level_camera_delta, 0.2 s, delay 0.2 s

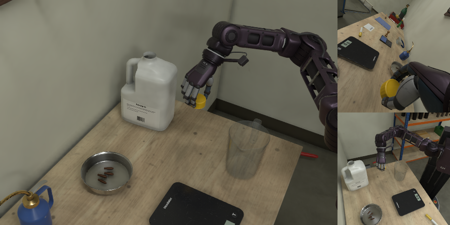R 128 721 920, 0 100 0, -72 0 -69, 40, tips 14 12 105, 17 64 105, 3 66 105, -11 60 102, -23 60 92. Camera 934, 4 64 76, 100 -6 0

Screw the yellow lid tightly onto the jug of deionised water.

R472410529500533500485t501522496i499488498m501492498r500497499l500500500
